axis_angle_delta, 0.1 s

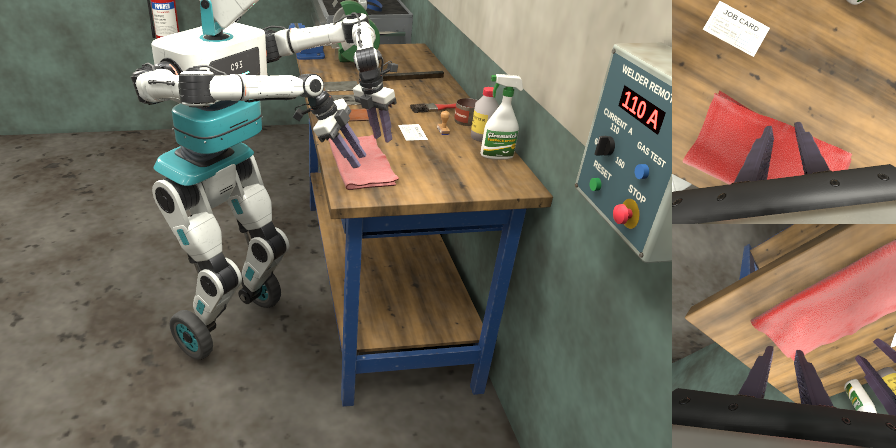R 576 47 985, 41 34 -85, -23 93 27, 35. L 545 221 986, 11 25 -96, 99 -15 8, 35. Camera 1448 -1193 1763, -51 66 -55, 79 61 1

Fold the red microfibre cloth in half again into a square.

right position: -0.3 -0.4 -0.4; rotation: -0.26 -0.45 0.86 8.8
left position: 2.2 -2.8 -0.3; rotation: 0.28 -0.02 -0.96 8.9
